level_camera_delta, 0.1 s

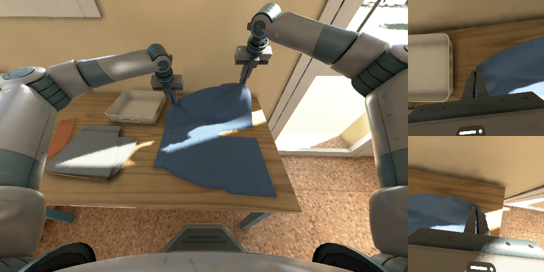R 189 326 637, 0 93 37, 100 0 0, 4. L -157 424 607, 0 94 35, 100 0 1, 5. Base. Head 0 49. Camera 526, 0 76 66, 100 0 0

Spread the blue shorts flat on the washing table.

R500477470500499500496 L499488490501500500495 B500500500
